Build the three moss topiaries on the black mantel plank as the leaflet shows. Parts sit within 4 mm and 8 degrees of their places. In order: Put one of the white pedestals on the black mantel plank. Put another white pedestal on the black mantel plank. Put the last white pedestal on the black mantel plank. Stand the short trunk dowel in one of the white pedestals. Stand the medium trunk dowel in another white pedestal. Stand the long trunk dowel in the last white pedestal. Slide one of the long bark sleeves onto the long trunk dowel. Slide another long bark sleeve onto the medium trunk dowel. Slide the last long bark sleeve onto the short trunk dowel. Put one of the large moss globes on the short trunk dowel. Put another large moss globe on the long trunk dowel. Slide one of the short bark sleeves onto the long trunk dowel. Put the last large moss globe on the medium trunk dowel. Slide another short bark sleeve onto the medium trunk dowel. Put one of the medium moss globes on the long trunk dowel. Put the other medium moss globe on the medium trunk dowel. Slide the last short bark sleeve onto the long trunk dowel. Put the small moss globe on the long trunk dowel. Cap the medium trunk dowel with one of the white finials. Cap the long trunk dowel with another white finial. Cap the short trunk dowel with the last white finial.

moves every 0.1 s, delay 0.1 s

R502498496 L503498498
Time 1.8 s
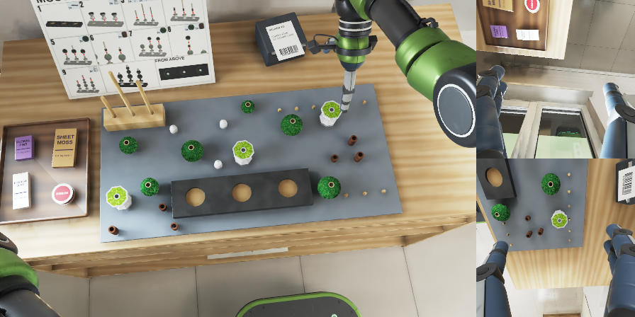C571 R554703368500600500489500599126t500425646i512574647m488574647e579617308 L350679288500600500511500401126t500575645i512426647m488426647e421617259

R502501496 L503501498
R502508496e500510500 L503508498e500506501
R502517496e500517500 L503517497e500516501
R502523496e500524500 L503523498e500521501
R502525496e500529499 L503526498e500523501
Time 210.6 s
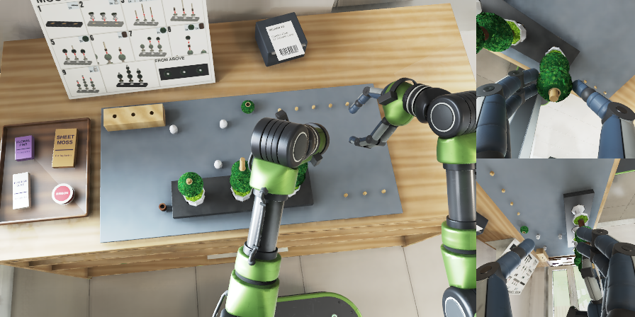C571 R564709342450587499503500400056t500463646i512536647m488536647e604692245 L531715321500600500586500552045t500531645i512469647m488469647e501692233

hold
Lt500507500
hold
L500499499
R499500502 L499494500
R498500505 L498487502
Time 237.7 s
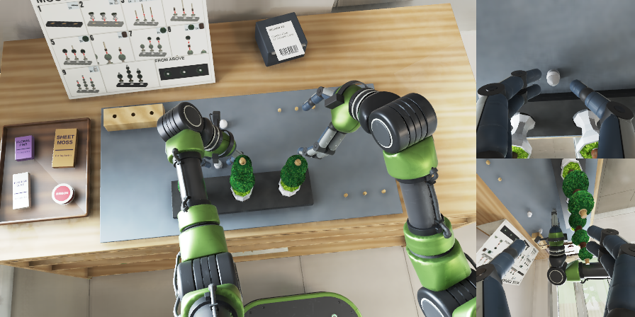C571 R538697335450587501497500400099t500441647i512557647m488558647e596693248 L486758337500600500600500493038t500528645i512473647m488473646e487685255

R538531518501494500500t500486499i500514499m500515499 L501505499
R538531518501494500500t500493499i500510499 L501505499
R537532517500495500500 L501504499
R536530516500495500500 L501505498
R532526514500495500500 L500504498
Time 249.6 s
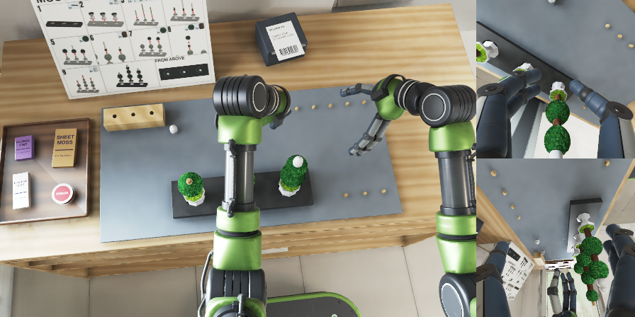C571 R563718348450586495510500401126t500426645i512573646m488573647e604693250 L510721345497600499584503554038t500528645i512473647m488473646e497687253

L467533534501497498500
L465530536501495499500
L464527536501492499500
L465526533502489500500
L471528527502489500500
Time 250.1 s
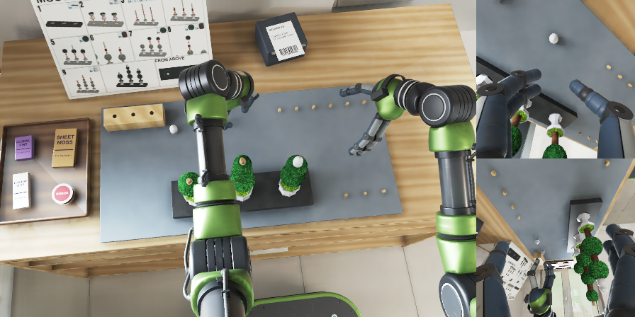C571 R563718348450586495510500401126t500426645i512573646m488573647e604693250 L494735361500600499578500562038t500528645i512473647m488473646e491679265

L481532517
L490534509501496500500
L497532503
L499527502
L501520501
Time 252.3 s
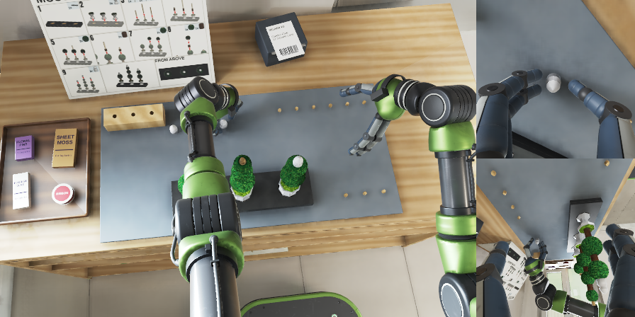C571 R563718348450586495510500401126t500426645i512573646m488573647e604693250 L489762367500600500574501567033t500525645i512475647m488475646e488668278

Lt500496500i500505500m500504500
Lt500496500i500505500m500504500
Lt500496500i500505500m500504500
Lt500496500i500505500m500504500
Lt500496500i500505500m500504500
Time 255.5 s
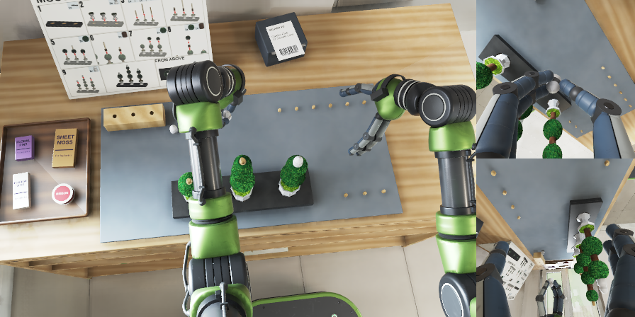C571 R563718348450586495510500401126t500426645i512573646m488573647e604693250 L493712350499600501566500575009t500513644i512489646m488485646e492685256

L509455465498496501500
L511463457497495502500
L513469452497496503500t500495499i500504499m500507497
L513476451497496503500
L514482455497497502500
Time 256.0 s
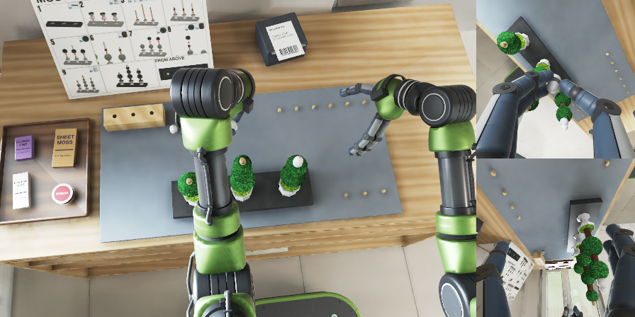C571 R563718348450586495510500401126t500426645i512573646m488573647e604693250 L497691331497600499561503580009t500514645i512489646m488485646e494689249

L512491465
L509498475498499501500
L505503484
L503503489t500496499i500501500m500504499
hold
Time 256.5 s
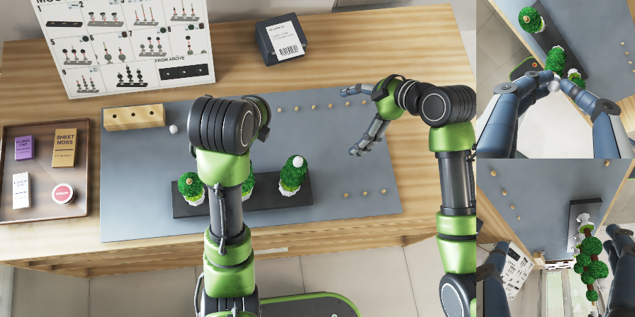C571 R563718348450586495510500401126t500426645i512573646m488573647e604693250 L501688319495600497558506581009t500514645i512489646m488486646e496691244

hold
hold
L500500499
Li500503499m500506498
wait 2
L500500499501500500500
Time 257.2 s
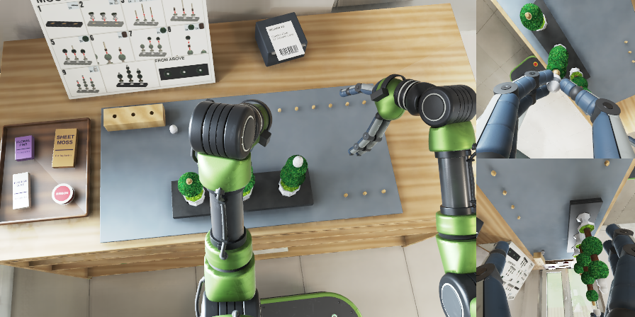C571 R563718348450586495510500401126t500426645i512573646m488573647e604693250 L502689317495600496558506581010t500514645i512489647m488485646e496691242

L499502500503500501500
L499503500503500501500
L499504500
L500504500
L500504499501500500500
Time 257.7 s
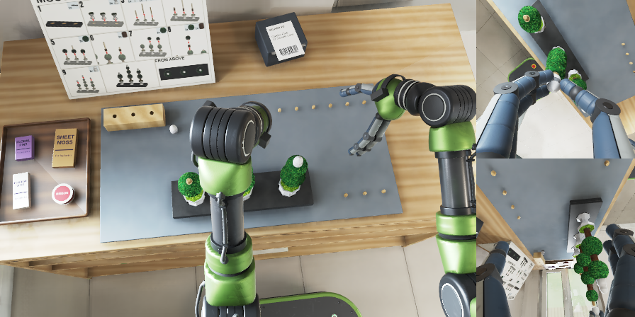C571 R563718348450586495510500401126t500426645i512573646m488573647e604693250 L501691318494600499558505581010t500514645i512489647m488485646e496692240

L500504499
L500503499
L500503499
L501504499
L501504499
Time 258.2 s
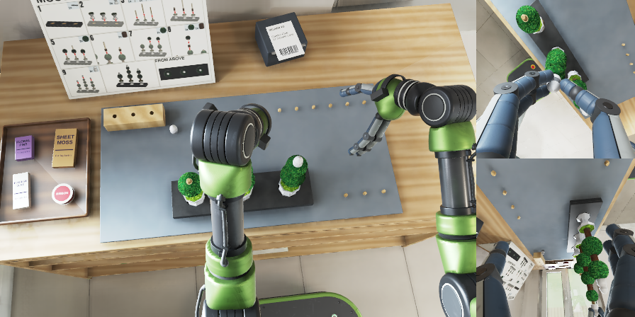C571 R563718348450586495510500401126t500426645i512573646m488573647e604693250 L501692318494600499558504581010t500514645i512489647m488485646e496692239

L500504499
L500504498
L500503498
hold
L501501499
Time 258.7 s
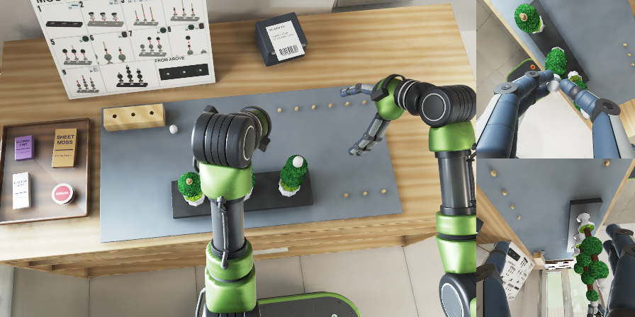C571 R563718348450586495510500401126t500426645i512573646m488573647e604693250 L502694318494600499558504581010t500514645i512489647m488485646e497693238

hold
Lt500495498m500505498
L500501499t500494498m500506498
Lt500493497i500503499
Li500504499m500507498
L500499499
hold
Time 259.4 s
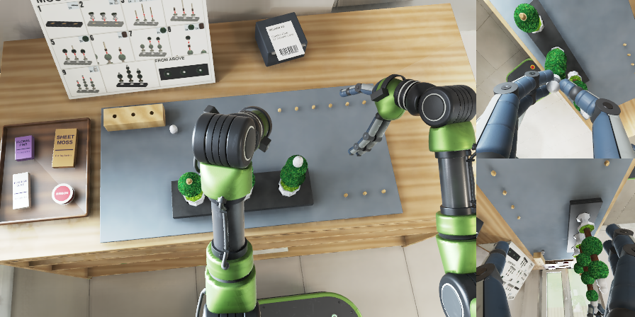C571 R563718348450586495510500401126t500426645i512573646m488573647e604693250 L502694318494600499558504581009t500513645i512489647m488485646e497693237

hold
hold
hold
hold
L500500499t500496499i500502499m500504499
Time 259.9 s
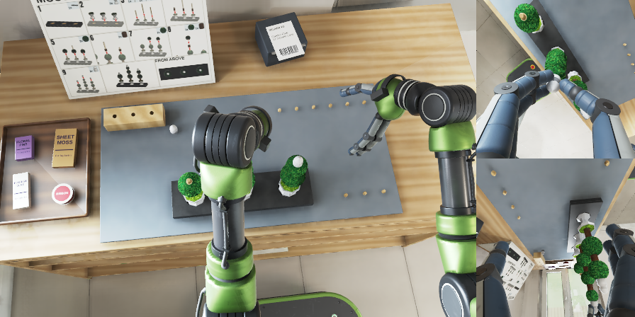C571 R563718348450586495510500401126t500426645i512573646m488573647e604693250 L502694318494600499558504581009t500513645i512489647m488485646e497693238

Lt500499500i500501500m500501500
Lt500501500i500499500m500499500
Lt500503500i500497500m500497500
Lt500504500i500496500m500496500
Lt500507500i500490500m500494500
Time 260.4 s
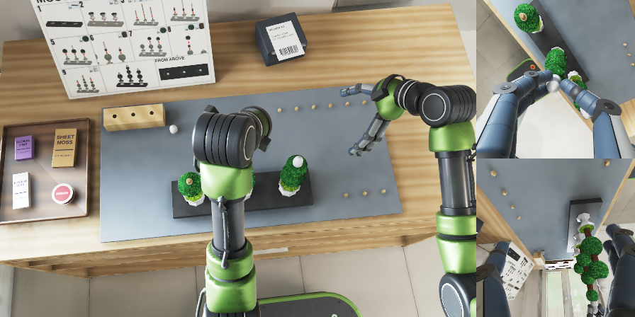C571 R563718348450586495510500401126t500426645i512573646m488573647e604693250 L502694318494600499558504581013t500516645i512487647m488483647e497693238

Lt500512500i500485500m500489500
Lt500510500i500488500m500492500
hold
hold
L498498500
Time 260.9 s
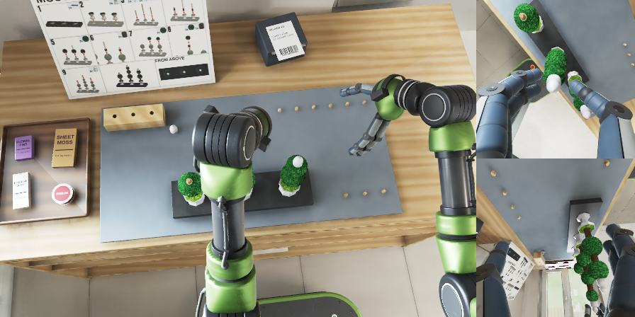C571 R563718348450586495510500401126t500426645i512573646m488573647e604693250 L502694318494600499558504581037t500527645i512473647m488473647e497693237

L494496503
L488495508
L481495513
L476499519500499500500
L471511526500497499500
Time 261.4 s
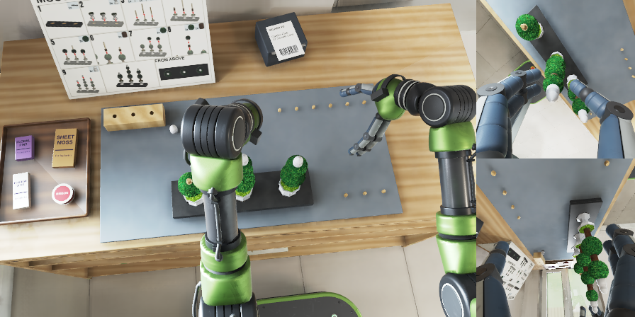C571 R563718348450586495510500401126t500426645i512573646m488573647e604693250 L496693323494600499558504581038t500528645i512473647m488473647e494691242

L468522531500496499500
L467530533501495498500
L467532532501495498500
L468532530502495498500
L468532530502495498500
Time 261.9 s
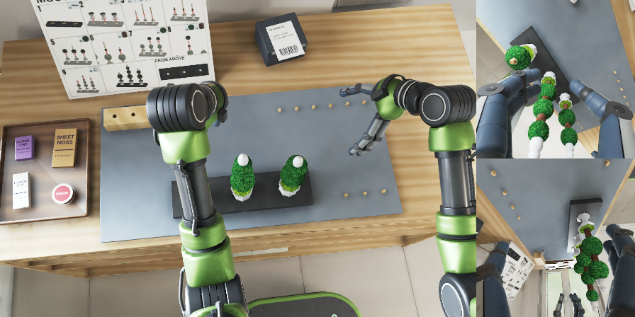C571 R563718348450586495510500401126t500426645i512573646m488573647e604693250 L482704336497600498553503585038t500528645i512473647m488473647e490689247

L468531531502494498500
L468532531501494499500
L470535529501494499500
L471538527501495500500
L472541525501495500500
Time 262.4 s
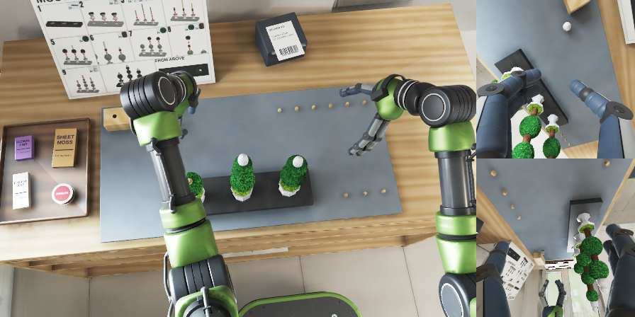C571 R563718348450586495510500401126t500426645i512573646m488573647e604693250 L468720350500600499545501589038t500528645i512473647m488473647e485685254

L474542524501495501500
L476544523502495501500
L479544521502495501500
L485541515
L491536510501498500500
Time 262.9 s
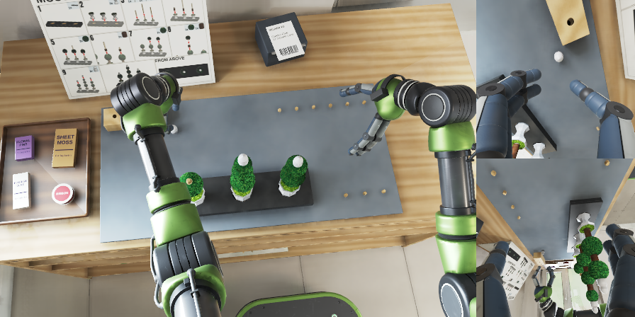C571 R563718348450586495510500401126t500426645i512573646m488573647e604693250 L455742362500600499538500593038t500528645i512473647m488473647e478678264

L495531505
L497524503501499501500
L500518501
L501511500
L501506499
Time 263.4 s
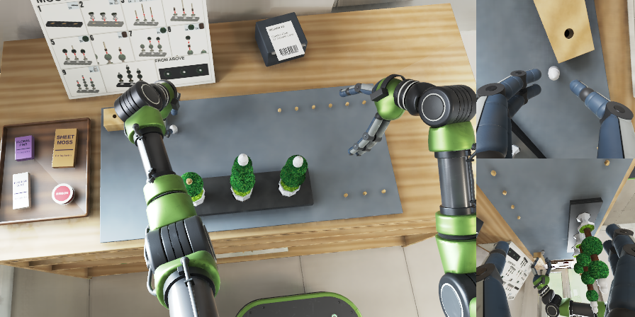C571 R563718348450586495510500401126t500426645i512573646m488573647e604693250 L454752364500600500537500593038t500528645i512473647m488473647e476674268

hold
hold
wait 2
L501505498
L502511497
L504515497
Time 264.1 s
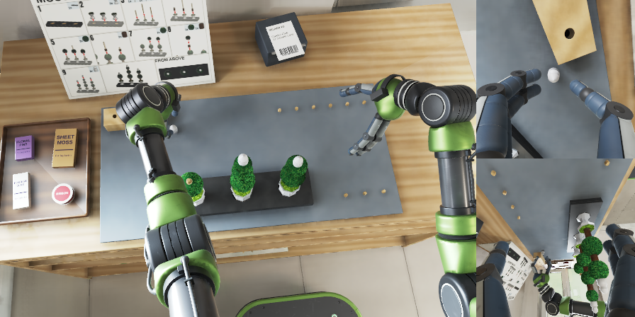C571 R563718348450586495510500401126t500426645i512573646m488573647e604693250 L454754364500600500537500593038t500528645i512473647m488473647e476674269

L504515498
L504513498
L503510498
hold
L501501498
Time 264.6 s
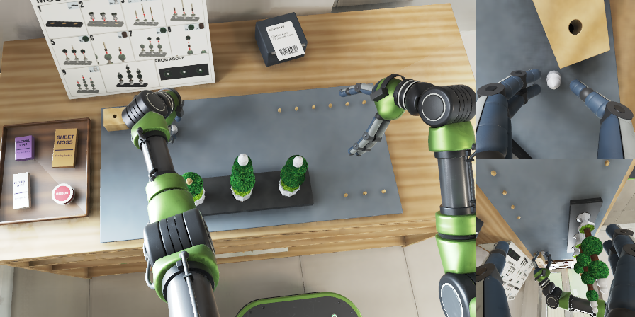C571 R563718348450586495510500401126t500426645i512573646m488573647e604693250 L455761363500600500537500593038t500528645i512473647m488473647e476672271

hold
Lt500496500i500505500m500504500
Lt500495500i500506500m500505500
Lm500505500
Lt500495500i500506500m500505500
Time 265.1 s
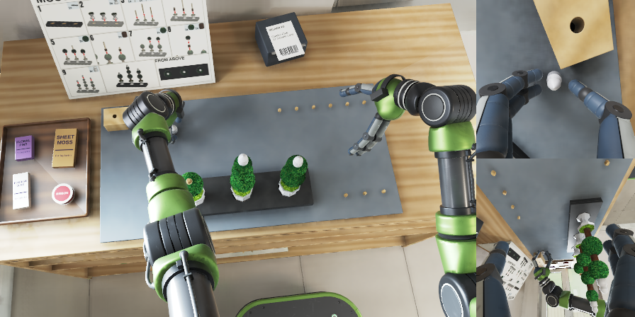C571 R563718348450586495510500401126t500426645i512573646m488573647e604693250 L455762363500600500537500593031t500524645i512477647m488476647e476672271

Lt500495500i500506500m500505500
Lt500495500i500506500m500505500
Lt500495500i500506500m500505500
Lt500495500i500506500m500505500
Lt500495500i500506500m500505500
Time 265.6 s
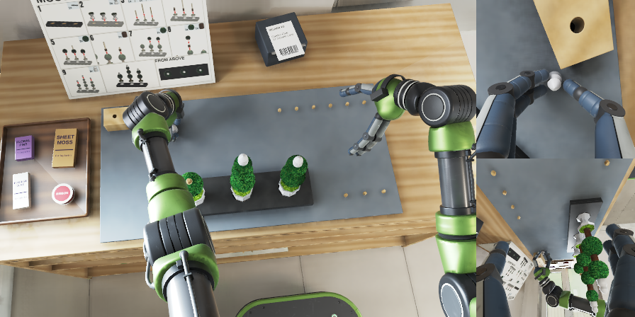C571 R563718348450586495510500401126t500426645i512573646m488573647e604693250 L455762363500600500537500593018t500518645i512484647m488482647e476672271

Lt500495500i500506499m500505500
Lt500501500i500501499m500505500
Lm500505500
Lt500497499i500504499m500501500
Lt500492498i500506499m500501499
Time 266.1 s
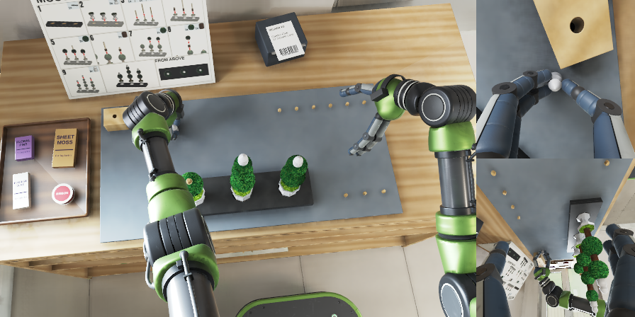C571 R563718348450586495510500401126t500426645i512573646m488573647e604693250 L455762363499600500537500593012t500517646i512486647m488488647e476672271

Lt500491497i500506498m500501498
Lm500503498
L500498499t500494498i500507498
L500494499
L501488499i500508497
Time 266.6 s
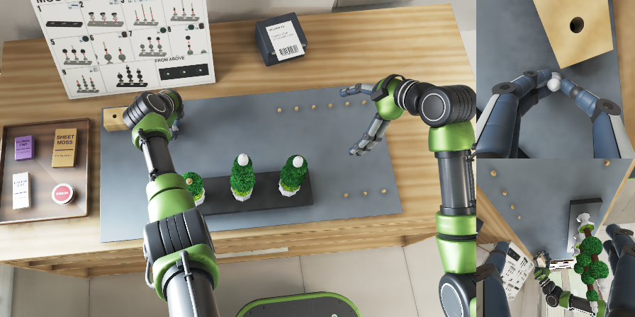C571 R563718348450586495510500401126t500426645i512573646m488573647e604693250 L455762363499600500537500593010t500514645i512486647m488488646e476672271

L501481497
L502474494500501499500
L504465485
L507458474500502500500t500493497
L509454465500503500500i500508497m500504499
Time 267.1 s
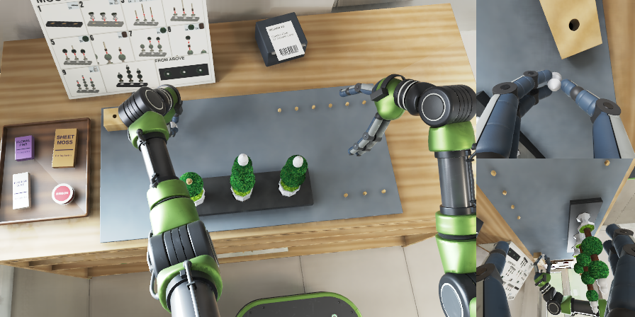C571 R563718348450586495510500401126t500426645i512573646m488573647e604693250 L456751360500600501538499593010t500515645i512487647m488489646e479680261

L510452462499503500500t500492497i500509497
L510452462499503500500
L510453463499503500500
L511456462499503500500
L512459459499503500500
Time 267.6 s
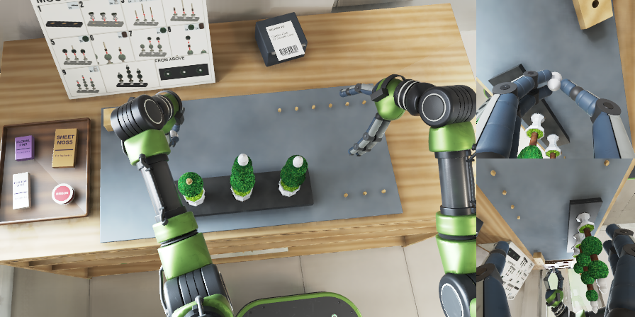C571 R563718347450586495510500401126t500426645i512573646m488573647e604693250 L460731345500600501542499591009t500514645i512487647m488489646e483688248

L515465455499504500500
L518471452499504500500
L519479452498504501500
L517486455
L514494465499502500500
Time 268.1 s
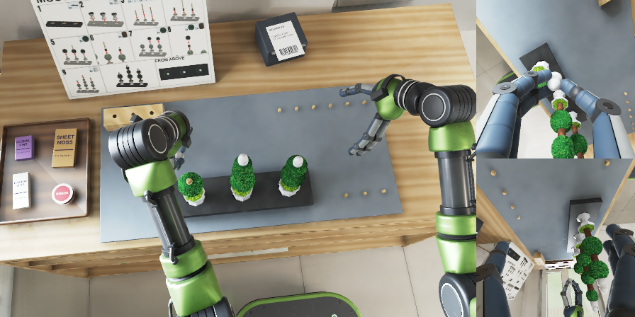C571 R563718348450586495510500401126t500426645i512573646m488573647e604693250 L467716325499600501546500589009t500514645i512487647m488489646e488693235

L510500475
L506503485499501500500
L504504490
hold
hold
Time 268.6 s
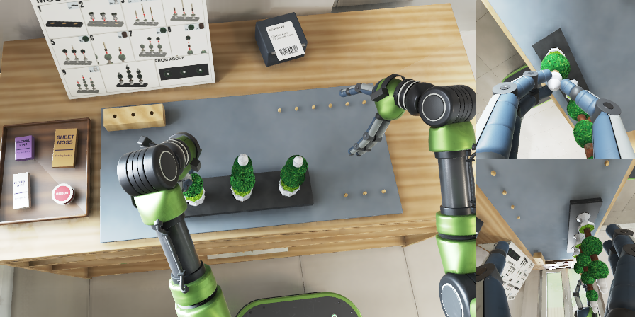C571 R563718348450586495510500401126t500426645i512573646m488573647e604693250 L471716314498600500548501588009t500514645i512487647m488489646e492696225

hold
hold
L501502500498500501500
L503504501497500503500
L503505501497500504500
L502504500
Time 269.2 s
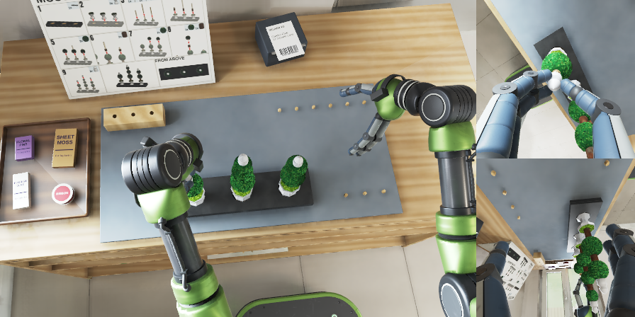C571 R563718348450586495510500401126t500426645i512573646m488573647e604693250 L472717314496600497548505588009t500514645i512487647m488489646e492695226

L501504500
L501503499
L501503499
L500503499
L500503499
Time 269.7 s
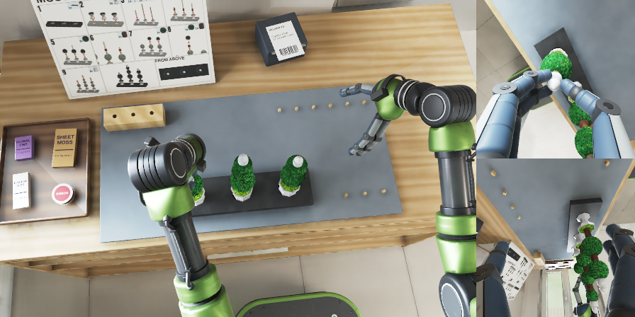C571 R563718348450586495510500401126t500426645i512573646m488573647e604693250 L472719315495600496548506587009t500514645i512487647m488489646e492695226

L500504499
L500504499
L500504499
L500504499
hold
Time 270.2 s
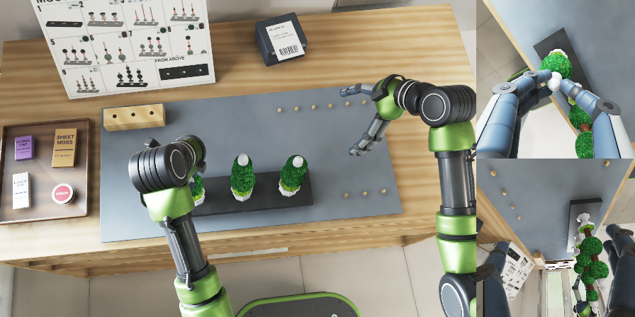C571 R563718348450586495510500401126t500426645i512573646m488573647e604693250 L472721315495600496548506588009t500514645i512487647m488489646e492696225

Lt500493498i500510496
L500499499
hold
hold
hold
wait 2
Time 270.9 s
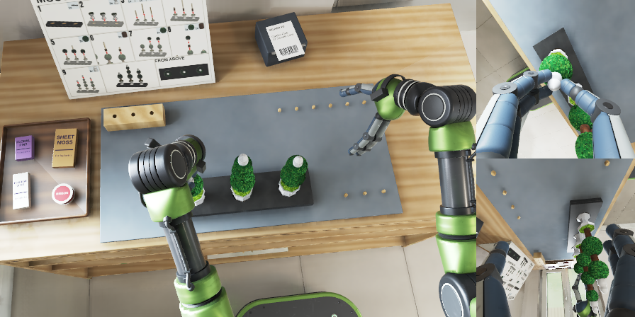C571 R563718348450586495510500401126t500426645i512573646m488573647e604693250 L472721315495600496548506588009t500514645i512487647m488489646e492696225

Lt500495498i500506497m500502499
Lt500499500i500502500m500501500
Lt500501500i500499500m500499500
Lt500503500i500498500m500497500
Lt500504500i500497500m500496500
Lt500506500i500494500m500493500
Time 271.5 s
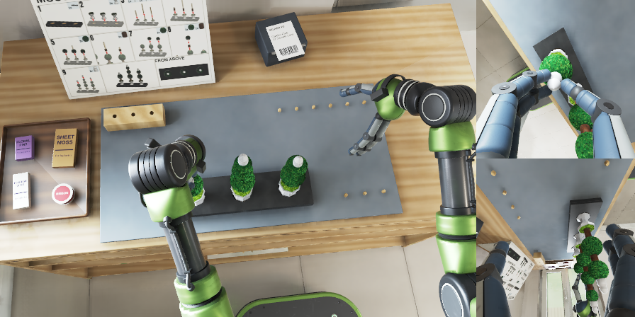C571 R563718348450586495510500401126t500426645i512573646m488573647e604693250 L472721315495600496548506588012t500516646i512485648m488488646e492696225

Lt500513500i500486499m500485500
Lt500511500i500488499
hold
Li500497500
hold
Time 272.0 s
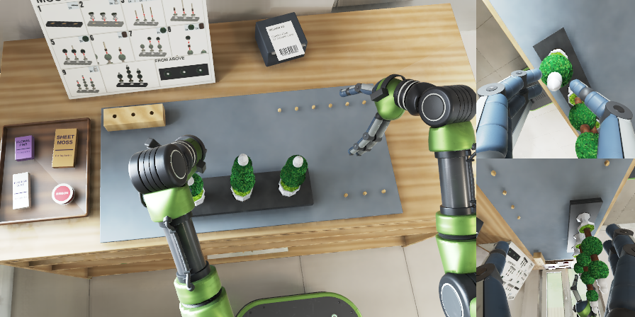C571 R563718348450586495510500401126t500426645i512573646m488573647e604693250 L472721315495600496548506588040t500529646i512472647m488473646e492696225

hold
L499499500
L494497503
L488493507
L481490510500500499500
L475487513499500496500
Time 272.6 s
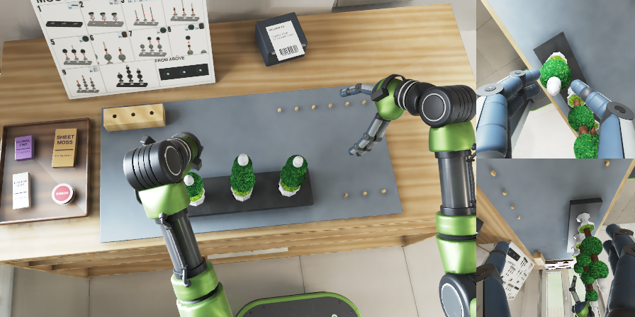C571 R563718348450586495510500401126t500426645i512573646m488573647e604693250 L469720316495600496548506588040t500529646i512472647m488472646e492695227

L468484515498500492500
L463482517498500488500t500506500i500494500m500494500
L461484519497499485500t500514500i500486500m500486500
L460487520495499483500t500521500i500478500m500478500
L460490522493499483500t500526500i500474500m500474500
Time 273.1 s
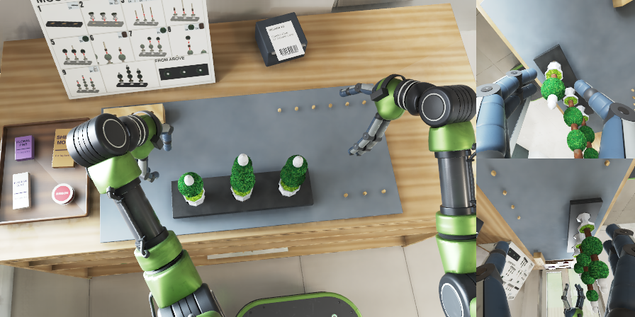C571 R563718348450586495510500401126t500426645i512573646m488573647e604693250 L454713324511599492548501588056t500537646i512464647m488464647e481690241

L462492523492500484500t500527499i500474499m500475500
L466493521493500486500t500524500i500478500m500475500
L472494517494500489500
L480495512496500492500t500509500i500490500m500490500
L487496507497500495500m500497500
